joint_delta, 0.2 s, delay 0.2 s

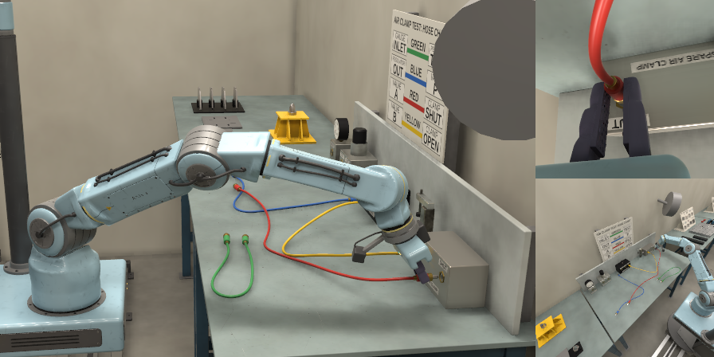R joints 38 56 32 53 -36 58 -31, 753 -289 924, 45 -1 -89, 0 100 -1, 13. Torso joints 429. Base. Camera 248 -1554 1519, 15 94 -30, 99 -16 2

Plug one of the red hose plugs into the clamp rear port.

R479526492443493531484487 B500500500
